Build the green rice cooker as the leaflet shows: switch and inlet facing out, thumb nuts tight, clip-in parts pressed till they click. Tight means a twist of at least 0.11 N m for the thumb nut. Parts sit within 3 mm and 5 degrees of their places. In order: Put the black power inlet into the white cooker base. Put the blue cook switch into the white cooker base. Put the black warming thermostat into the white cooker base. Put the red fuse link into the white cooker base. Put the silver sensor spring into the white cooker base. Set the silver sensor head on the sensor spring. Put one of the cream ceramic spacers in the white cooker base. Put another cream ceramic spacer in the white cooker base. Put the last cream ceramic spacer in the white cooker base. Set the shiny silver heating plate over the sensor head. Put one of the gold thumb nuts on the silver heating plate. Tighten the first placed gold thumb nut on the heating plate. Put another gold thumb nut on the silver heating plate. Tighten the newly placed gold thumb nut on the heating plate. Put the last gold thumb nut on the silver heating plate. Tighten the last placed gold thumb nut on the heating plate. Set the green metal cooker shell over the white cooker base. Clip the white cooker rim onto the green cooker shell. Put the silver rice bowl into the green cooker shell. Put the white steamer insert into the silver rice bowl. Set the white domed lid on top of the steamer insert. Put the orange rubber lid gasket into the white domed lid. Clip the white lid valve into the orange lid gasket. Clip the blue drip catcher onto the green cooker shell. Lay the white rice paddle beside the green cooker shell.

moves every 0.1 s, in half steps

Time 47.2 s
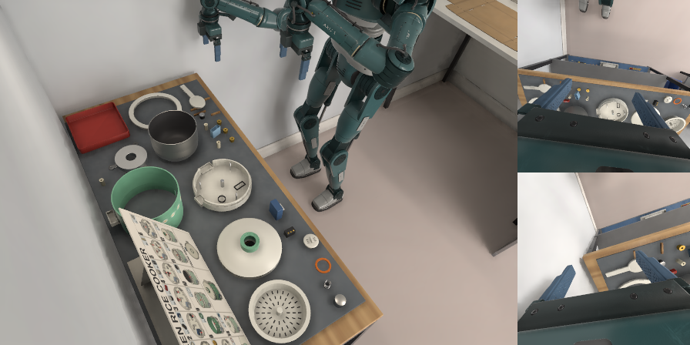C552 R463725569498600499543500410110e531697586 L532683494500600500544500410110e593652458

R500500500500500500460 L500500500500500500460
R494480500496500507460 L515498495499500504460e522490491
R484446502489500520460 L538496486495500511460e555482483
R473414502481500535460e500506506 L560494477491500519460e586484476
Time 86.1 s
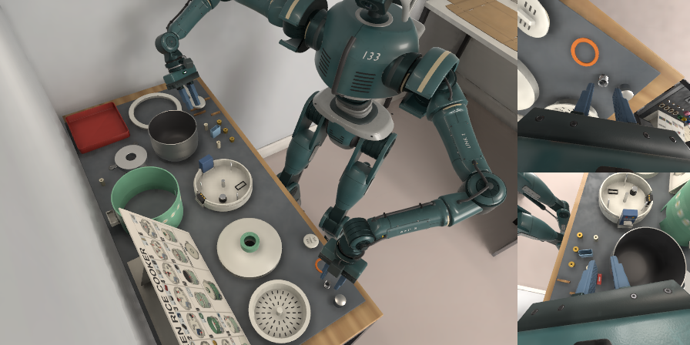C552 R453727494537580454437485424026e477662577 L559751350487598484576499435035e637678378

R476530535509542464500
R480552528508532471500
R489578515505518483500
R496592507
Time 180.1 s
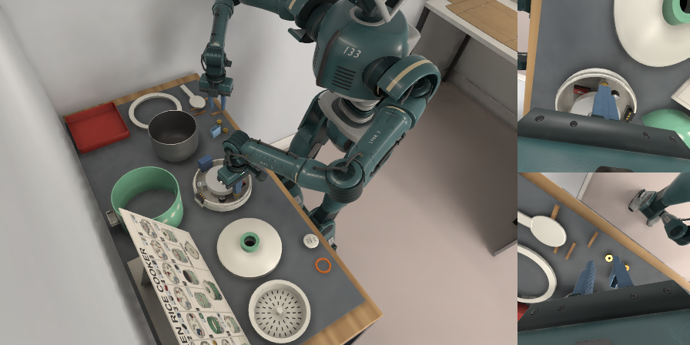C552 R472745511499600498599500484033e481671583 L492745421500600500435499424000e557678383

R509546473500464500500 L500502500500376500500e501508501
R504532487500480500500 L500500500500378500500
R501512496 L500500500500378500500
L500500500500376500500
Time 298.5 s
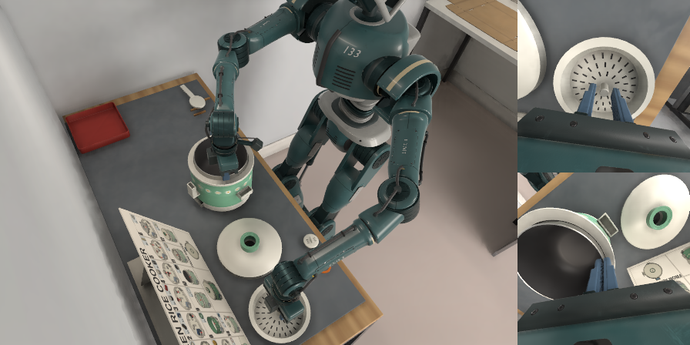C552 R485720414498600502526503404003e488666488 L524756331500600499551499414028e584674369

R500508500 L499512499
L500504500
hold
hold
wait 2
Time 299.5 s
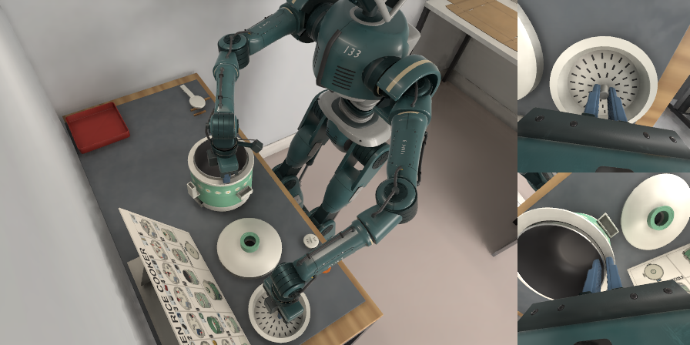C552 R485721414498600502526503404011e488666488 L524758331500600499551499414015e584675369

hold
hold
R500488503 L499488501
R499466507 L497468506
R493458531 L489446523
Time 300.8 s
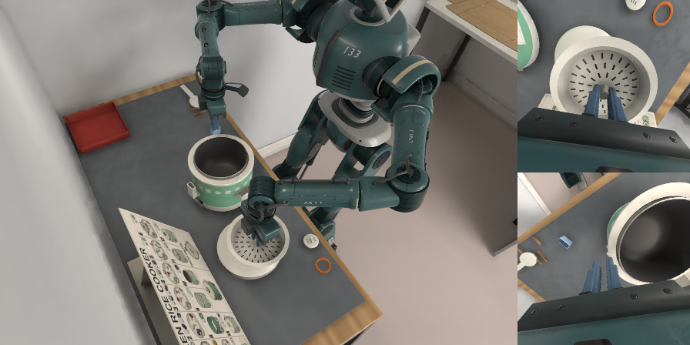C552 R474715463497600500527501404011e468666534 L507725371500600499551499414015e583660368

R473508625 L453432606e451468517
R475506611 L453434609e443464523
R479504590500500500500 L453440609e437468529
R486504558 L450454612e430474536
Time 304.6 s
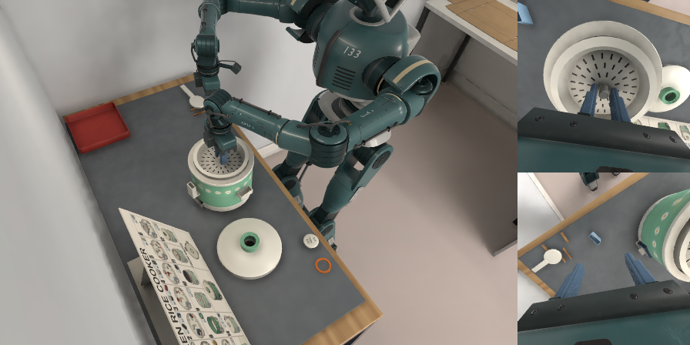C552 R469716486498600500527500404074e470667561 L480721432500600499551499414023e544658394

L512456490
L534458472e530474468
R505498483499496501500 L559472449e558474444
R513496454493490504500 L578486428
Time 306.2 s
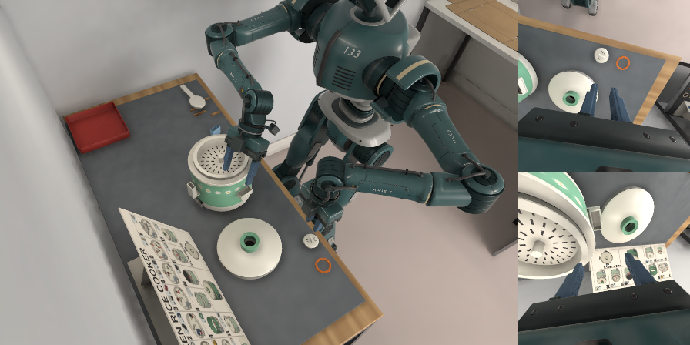C552 R494712406474585455577490437074e478667502 L546717374499600500551500414023e619657366

R537550387484480523500e555524423 L543504460
R532580401487482520500e557544436 L519502482
R527596416489484517500e559554446
R523600426491486516500e562554451
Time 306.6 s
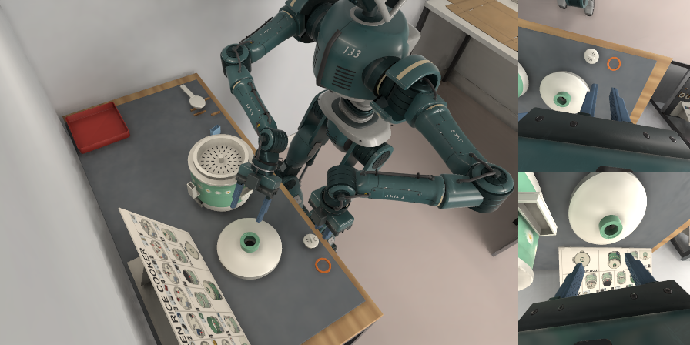C552 R501728386469577444585496447074e490674488 L549718370500600499551500414023e625658368

R516592441492490514500e558548461
R511580461493494510500 L500500500
R504556481
R500528494
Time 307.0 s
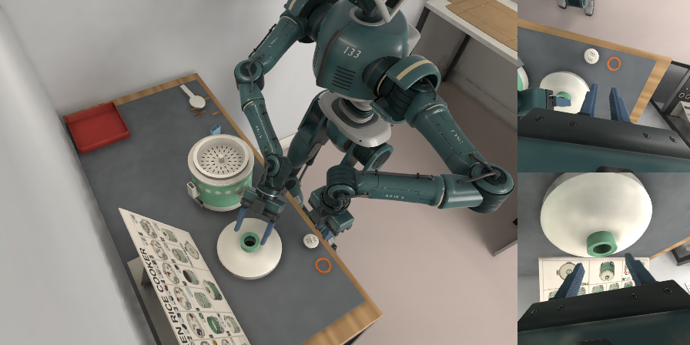C552 R503742378467573440587499451074e500683481 L549718370500600499551499414023e625658368

R497508500
hold
hold
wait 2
R499502501
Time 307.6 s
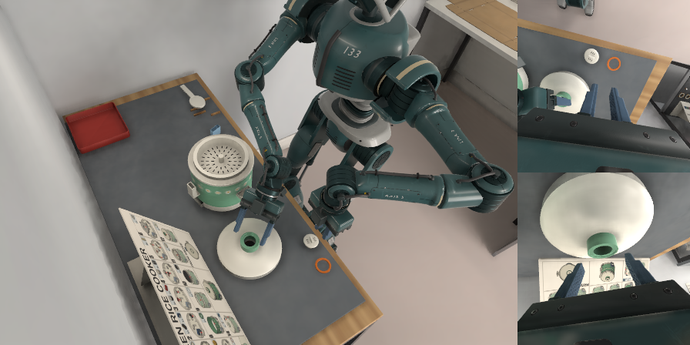C552 R503743378467573440587499451074e500684481 L549718370500600499551499414023e625658368

hold
hold
hold
R503510497
R504518496501500501500
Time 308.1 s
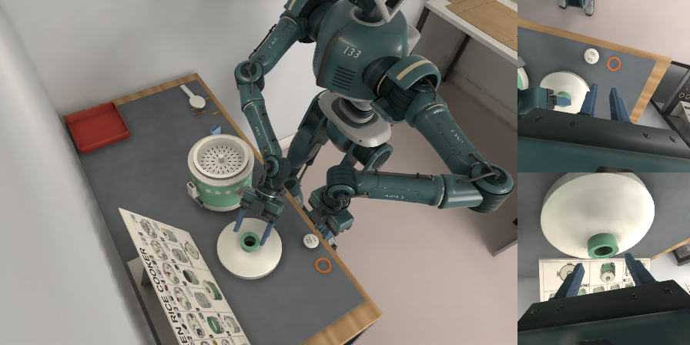C552 R503744378467573440587499451074e500684481 L549718370500600499551499414023e625658368

R504524496
R503524497
R501524499
R500522500
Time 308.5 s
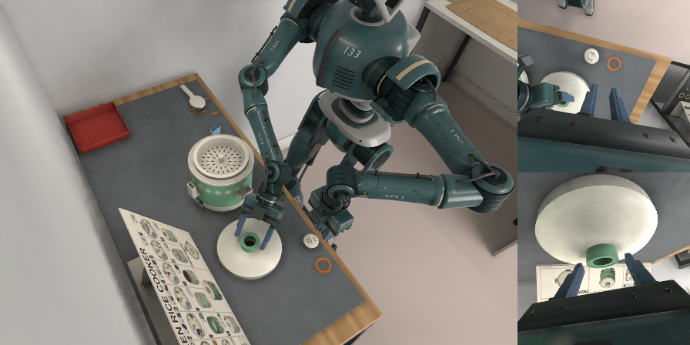C552 R503749378467573441587500451074e503687480 L549718370500600499551499414023e625658368

R500514500
hold
hold
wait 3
R500498500
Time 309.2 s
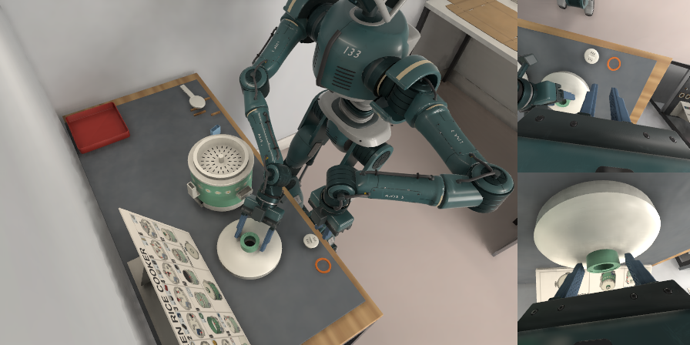C552 R503751378467573441587500451074e504688480 L549718370500600499551499414023e625658368

hold
hold
hold
R500500500500500500460
R500500500500500500460
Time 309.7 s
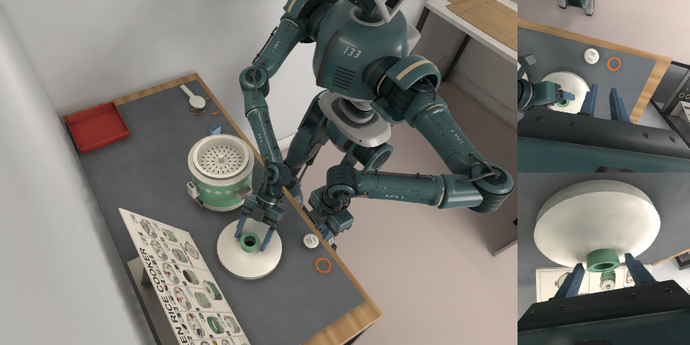C552 R503750378467573441587500451070e504688480 L549718370500600499551499414023e625658368

R500500500500500500460
R500500500500500500460
R500500500500500500460
R500500500500500500490
R500488500500500500490
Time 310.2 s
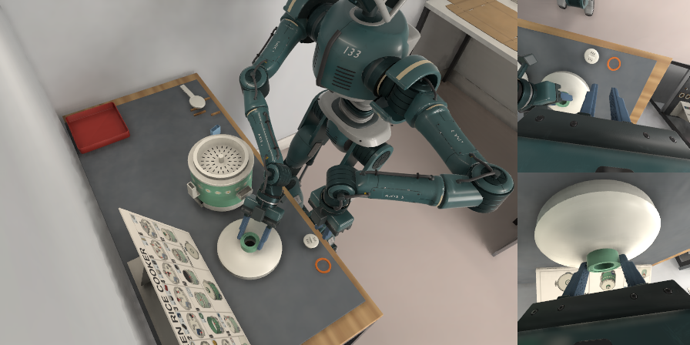C552 R503750378467573441587500451056e504688480 L549718370500600499551499414023e625658368

R501466501500500500490
R499436504e473462505
R496410510e462448508
R492390514e457440514
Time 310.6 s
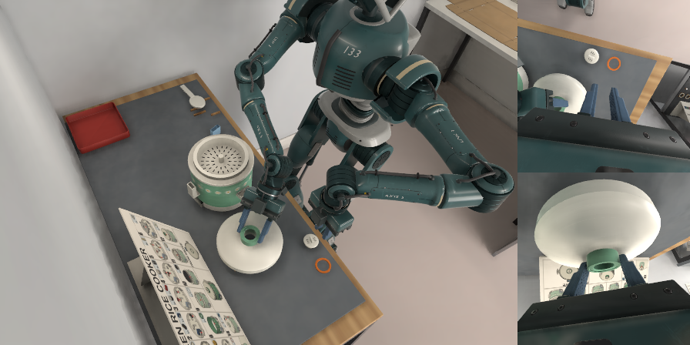C552 R503739379467573441587500451056e499681481 L549718370500600499551499414023e625658368

R491376519e458436516
R489366523e460430520
R488364527e463426522
R476388546
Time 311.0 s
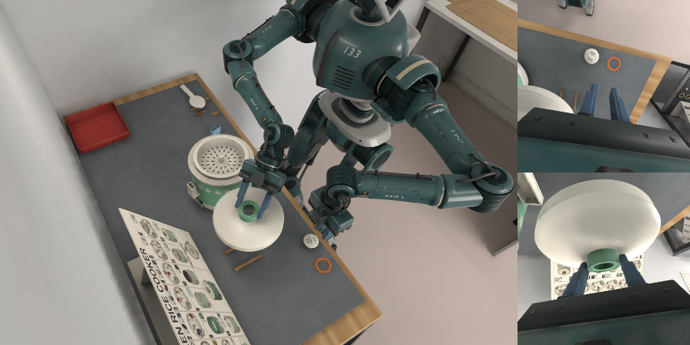C552 R501712384467573441587500451056e490667486 L549718370500600499551499414023e625658368

R462426579
R447464606
R442484621e426492614
R442496624500500500500e436494621
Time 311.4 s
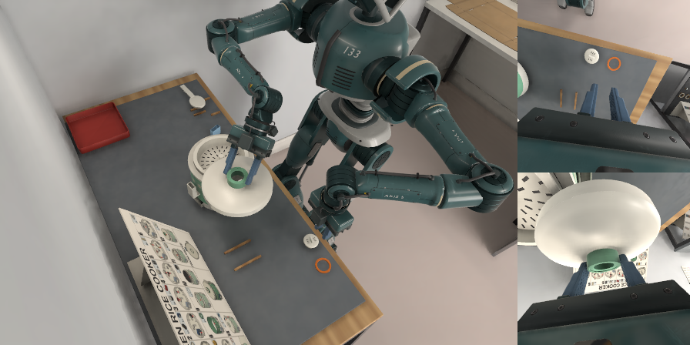C552 R492702403467573440587500451056e477662504 L549718370500600499551500414023e625658368

R445500624500500500500e446496628
R450506615e462502620
R455510601e474506610
R467520570
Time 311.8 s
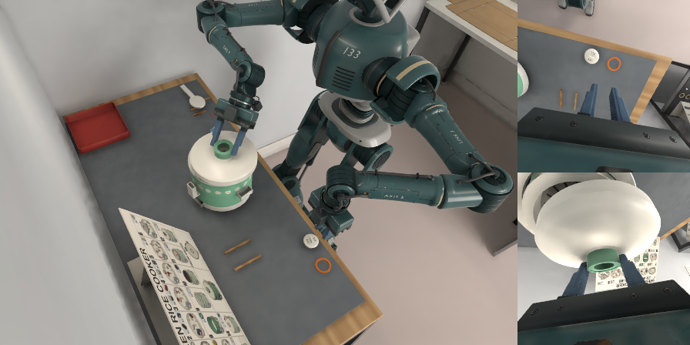C552 R482703427467573440587499451056e468663528 L549718370500600499551500414023e625659368

R483534536
R496536510
hold
hold
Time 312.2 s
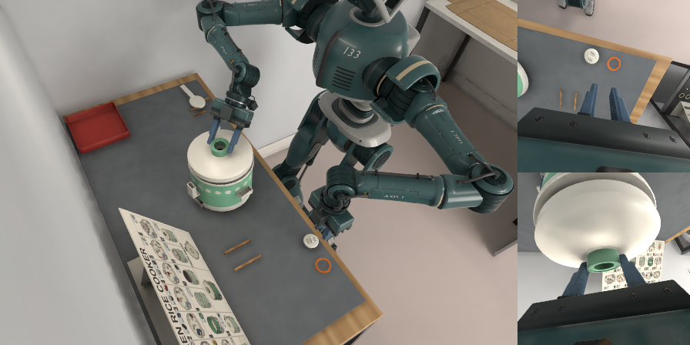C552 R479709432467573441587500451056e468666533 L549718370500600499551499414023e625659368

hold
hold
R500504503
R500508506497500500500
R500512506
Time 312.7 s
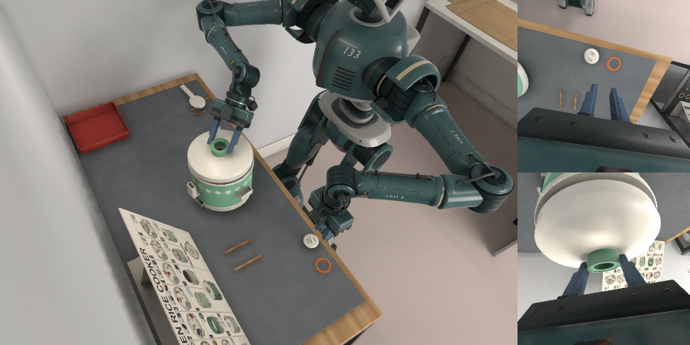C552 R479709432467573440587499451056e468667534 L549718370500600499551499414023e625659368

R500512503
R500508500
hold
hold
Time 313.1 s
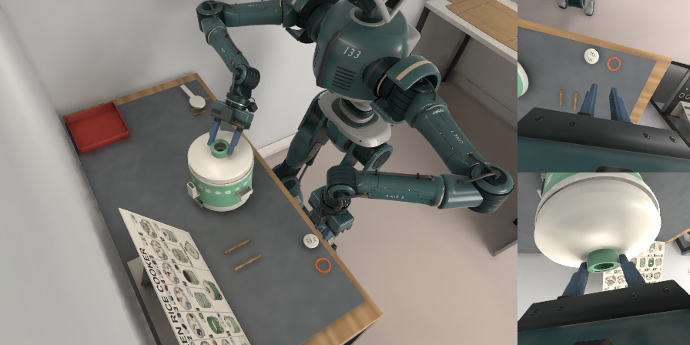C552 R479711432466573440587500451056e468667534 L549718370500600499551499414023e625659368

hold
R500504500499500499516 L500500500500500500537
hold
hold
hold
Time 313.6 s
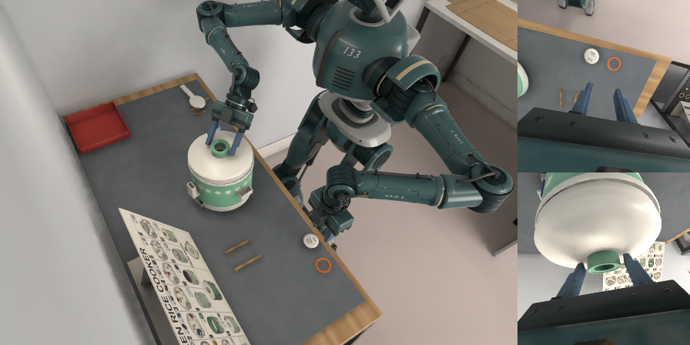C552 R479711432467573440587499451072e468668534 L549718370500600499551499414042e625659368

R500498500500500500500
hold
hold
hold
R500488500 L503514497
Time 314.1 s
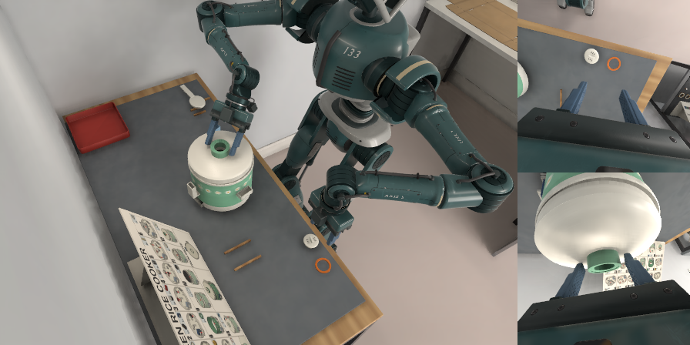C552 R479711432467573440587499451072e468668534 L549718370500600499551499414060e625659368

R500466500 L510538495
R489456515506500497500 L518566492
R473462541517500494500e495456528 L524590489
R453476568529500486500 L526602486
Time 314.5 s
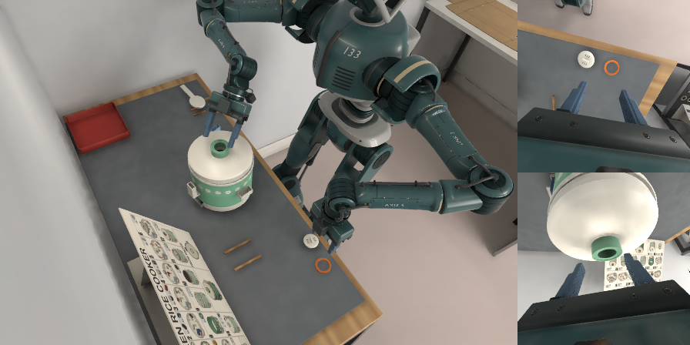C552 R477704436468576444587500451072e467662537 L553730369500600499551500414060e627661368

R439494591538498480500 L528606485
R430510604543496477500 L524596486501500499500
R427516610546496477500 L514580491
R429518608546498477500 L507554496
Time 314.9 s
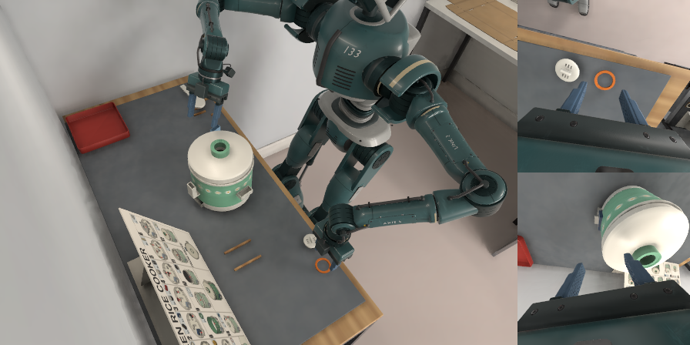C552 R464705457482593468588501453072e468658549 L557750366501600500551500414060e626665368

R433518604543498477500e504488525 L504524498
R439516591538498480500
R450514577531498485500
R468510552522498491500
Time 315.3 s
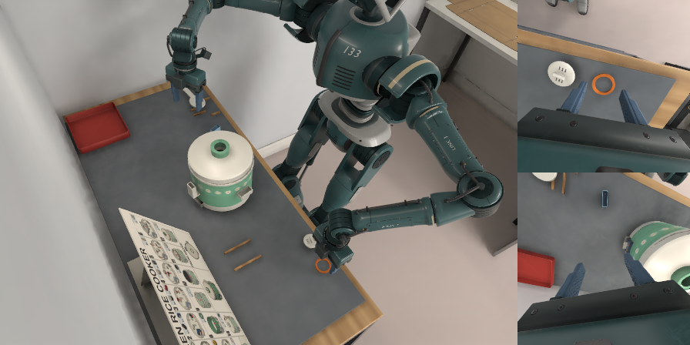C552 R451708476497600493589500455072e468656553 L558753366501600500551500414060e625665368

R485506525
hold
R500500500
hold
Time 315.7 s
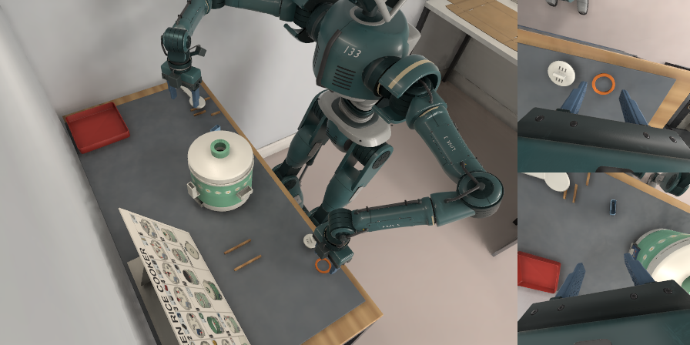C552 R450709479498600498589500455072e468656553 L558753366501600500551500414060e625665368

L500510500
L500526500499500501500
L500534500
L500530500
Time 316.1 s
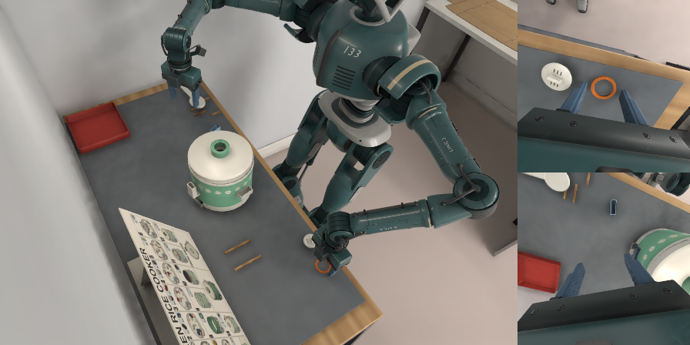C552 R450709479498600498589501455072e468656553 L558758366500600500551500414060e624666368

L500518500
L500508500
hold
hold
L499500501500500500460
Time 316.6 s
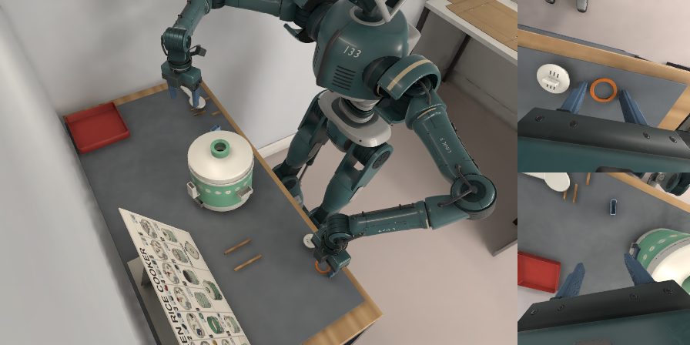C552 R450708479498600498589501455072e468656553 L558760366500600499551500414060e623667367

L499500501500500500460
L500500500500500500460
L500500500500500500460
L500496500500500500490
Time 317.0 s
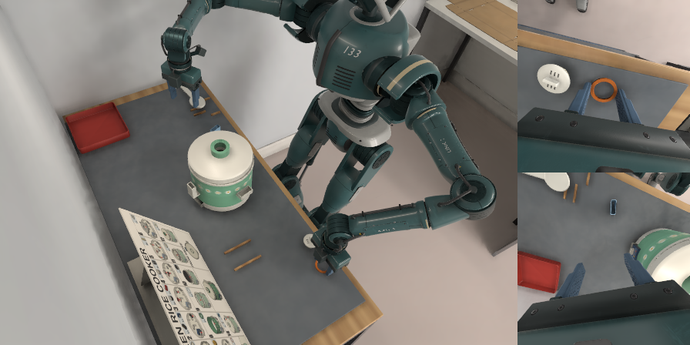C552 R450709479498600498589501455072e468656553 L557760366500600499551500414045e623667367

L499478501500500500490
L493458504500500500490
L474444522e493482496
L452440540
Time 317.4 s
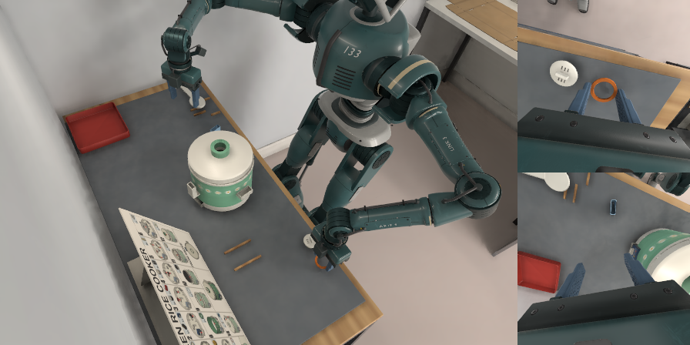C552 R450708479498600498589501455072e468656553 L555753368500600500551500414045e624665367

L431436556
L420434568
L415432574
L415432574
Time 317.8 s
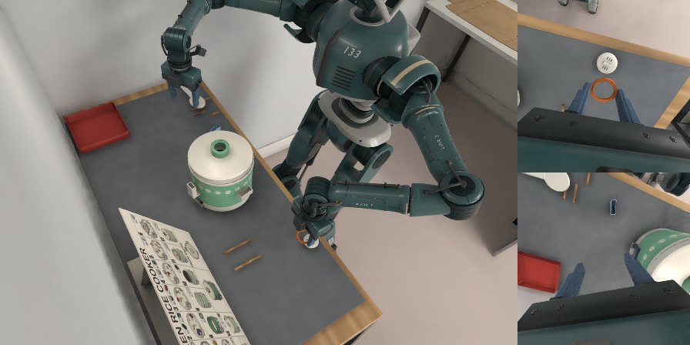C552 R450708479498600498589501455072e468656552 L540739381500600499551499414045e610662365

L415432574e404476500
L415432574e401468506
L415430571
L416430569
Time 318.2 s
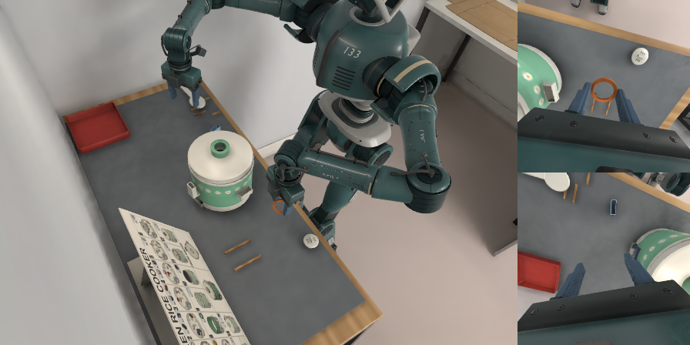C552 R450709479498600498589501455072e468657552 L522724397500600499551499414045e590657366

L413432569
L412434571
L410438572
L410440572e404466556
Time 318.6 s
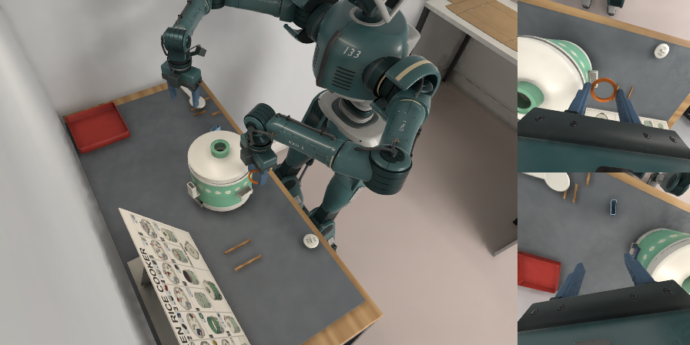C552 R450708479498600498589501455072e468656552 L504710411501600499551499414045e569651374

L409448574e407468564
L409456574e412476571
L417476568
L431494556
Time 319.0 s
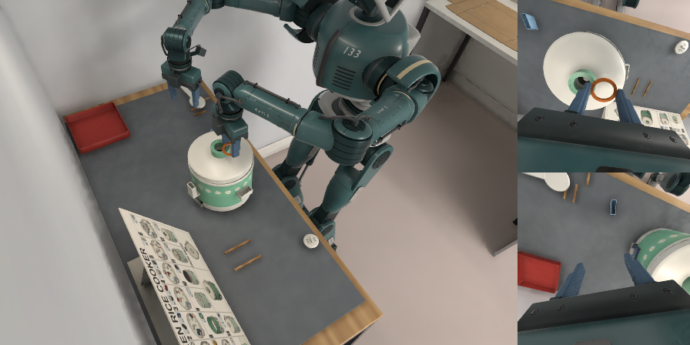C552 R450709479498600498589501455072e468656552 L486701427501600499551499414045e550646389

L456518538
L478530521
L492524506
hold
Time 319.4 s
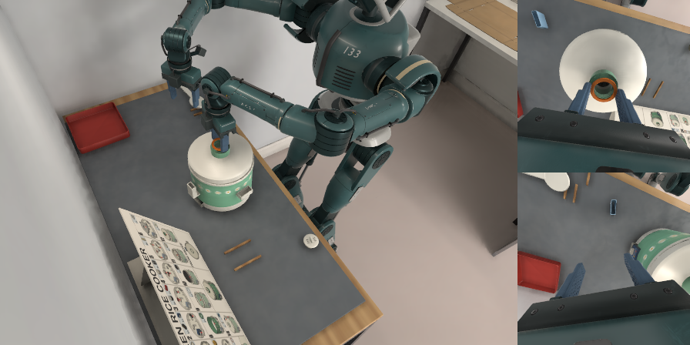C552 R450709479498600498589501455072e468656552 L479705432500600499551499414045e544649395

L500502500
hold
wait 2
L501504501
L501506501
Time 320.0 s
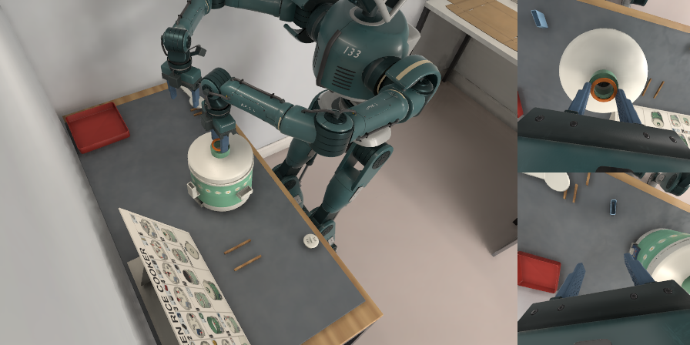C552 R450709479498600498589501455072e468656553 L479706432500600499551500414045e544649395

L501506501
hold
hold
hold
L499502501
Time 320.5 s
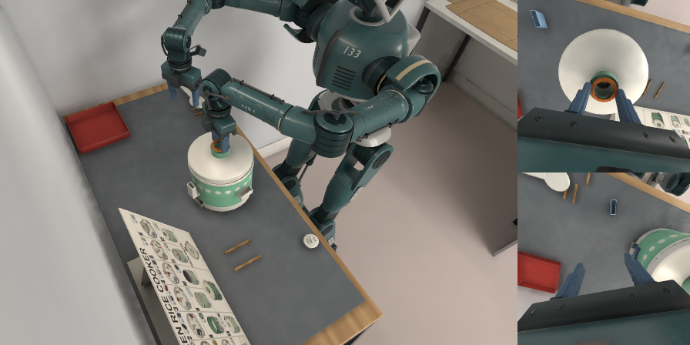C552 R450709479498600498589501455072e468656553 L480707433500600499551500414045e544650395

L499502501501500499500
L499504501
L500506500
hold
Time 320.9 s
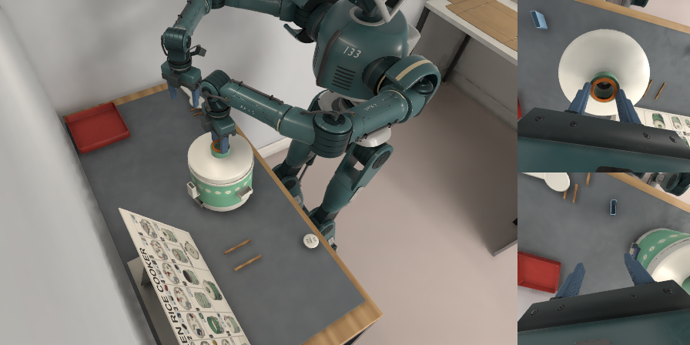C552 R450709479498600498589501455072e468656553 L480708433501600500551500414045e544650395

hold
hold
L500500500499500499515
L500500500499500499510
L499500501500500500500
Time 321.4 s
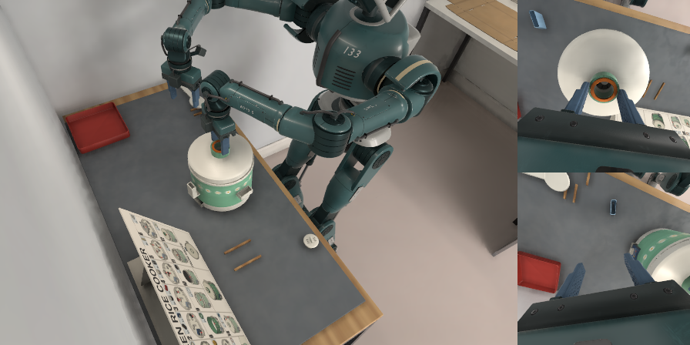C552 R450709479498600498589501455072e468656553 L480708433501600499551499414055e544650395

hold
L503488497
L507466496500496500500
L526460484500486500500e522474479
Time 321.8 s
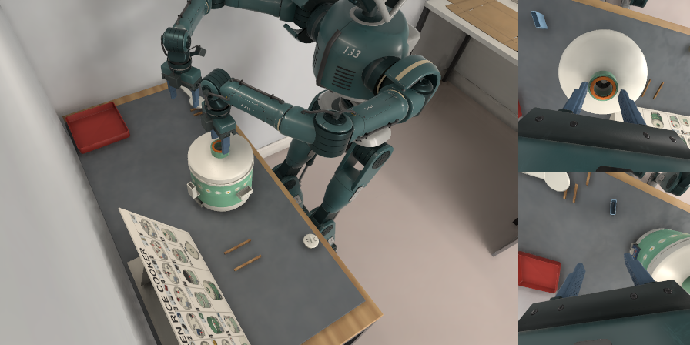C552 R450709479498600498589501455072e468656553 L480705432501600500552499415055e544649395

R500500500 L557474463500470500500e551474452
L582500442500456500500
L597522432500448500500
L601540430500444500500
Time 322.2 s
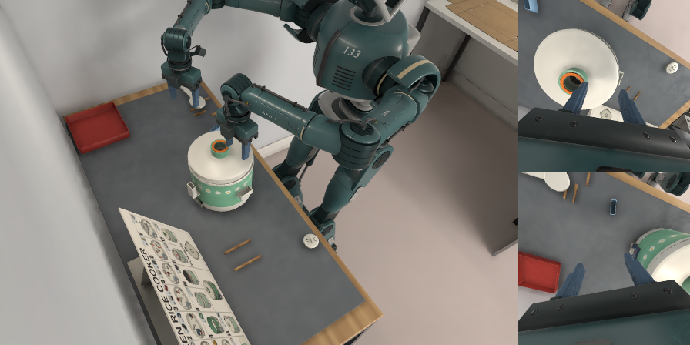C552 R450709479498600498589501455072e468656552 L495703422500600500573500432055e558646382

L602552432499444499500
L600562432500446497500e600522446
L598568433501448499500
L597570435500450500500
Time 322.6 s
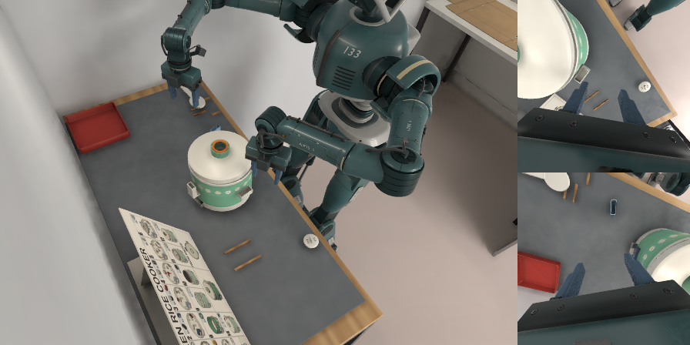C552 R449709479498600498589500455072e468656553 L516716408501600500594499466055e579651370

L593572436499450499500
L591572438500450497500
L591572438500450500500
L590570439500454500500e603524498
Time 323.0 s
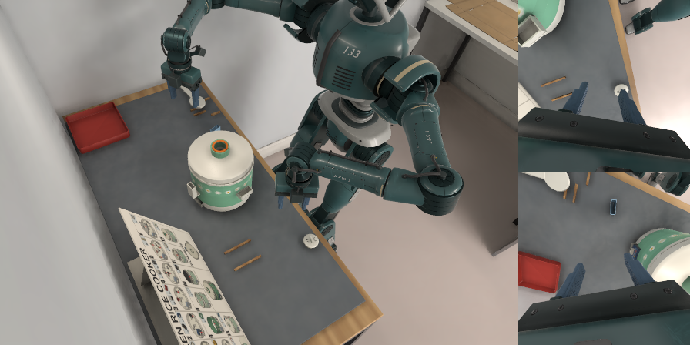C552 R449709479498600498589500455072e468656553 L536731394501600500600499502055e602659365

L586570443500456500500e592516504
L568568454499464499500e567518508
L544566470499476499500
L521550484500488500500
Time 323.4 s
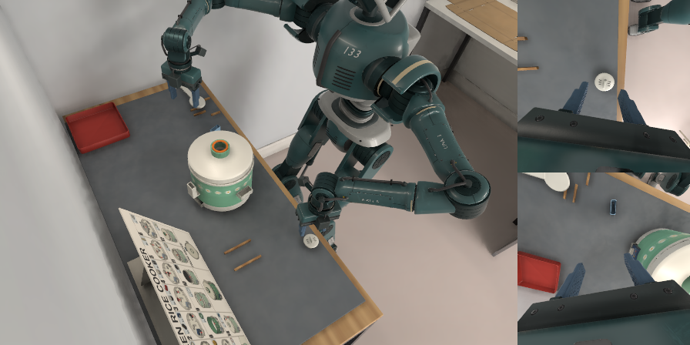C552 R450709479498600498589501455072e468657553 L550745385501600500596499527055e616663366

L507524493500496500500
L501506499
hold
hold
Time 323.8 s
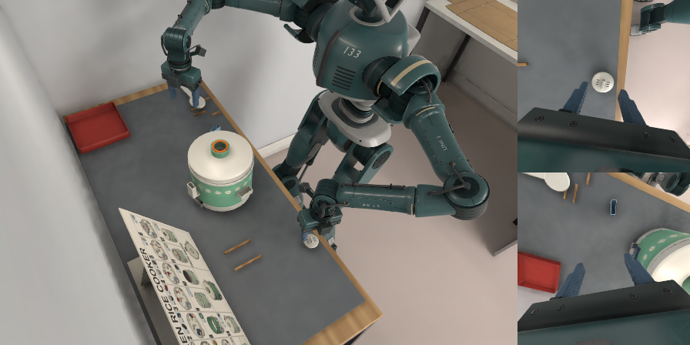C552 R450709479498600498589501455072e468656552 L551748384501600500596499529055e617664366

hold
L500498500500500500465
hold
hold
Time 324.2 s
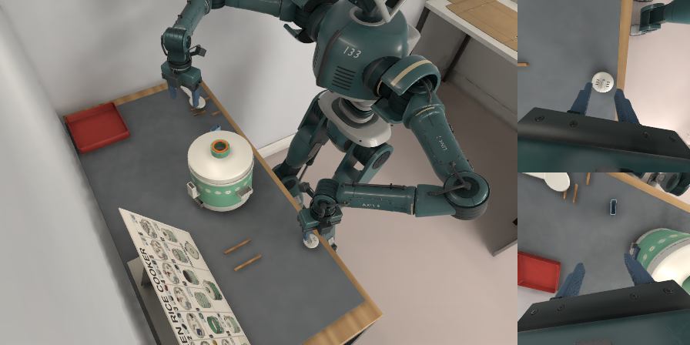C552 R450709479498600498589501455072e468656552 L551748384501600500596499529037e617664366

hold
hold
hold
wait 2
L499502499500498500500
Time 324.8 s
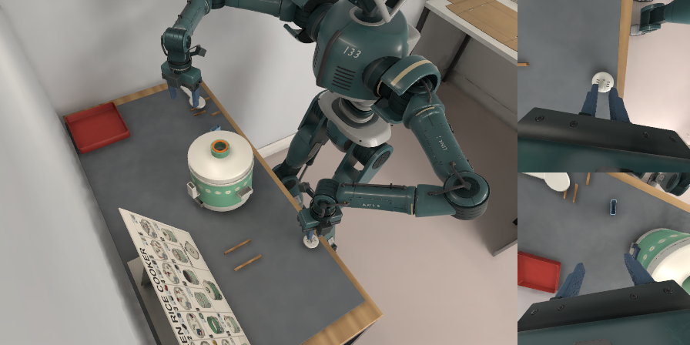C552 R450709479498600498589501455072e468656552 L551748384501600500596499529020e617664366

L497512500500488500500
L496522502499480501500
L496530502499484501500
L497532500500494500500
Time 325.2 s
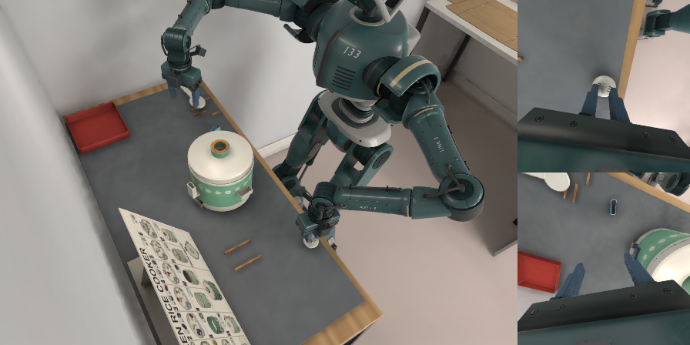C552 R450709479498600498589501455072e468656552 L550753384501600500592500539020e615665366

L500522500
hold
L500500500
hold
L499500499500500500480
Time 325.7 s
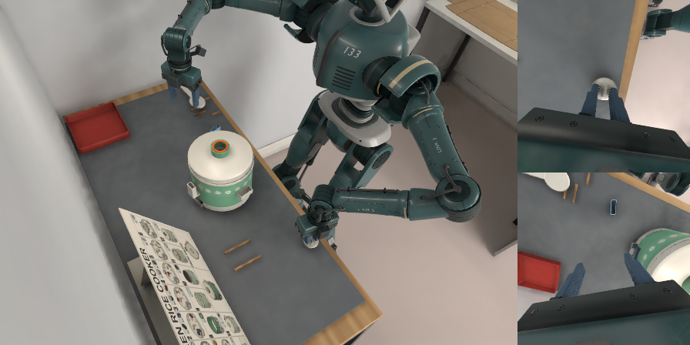C552 R450709479498600498589501455072e468656552 L551755384501600500592499538020e614666366

hold
L500500500
hold
L500496500
